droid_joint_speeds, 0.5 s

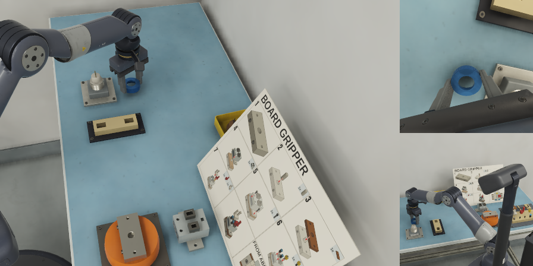R joints -10 63 40 0 76 -80, 683 115 30, 1 0 -100, -100 -1 -1, 53. Torso joints 466. Camera 139 -646 892, 50 42 -76, 70 -71 7

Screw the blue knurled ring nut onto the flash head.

[-0.02, -0.15, -0.06, 0.00, 0.22, -0.80, 0.61, 0.000]
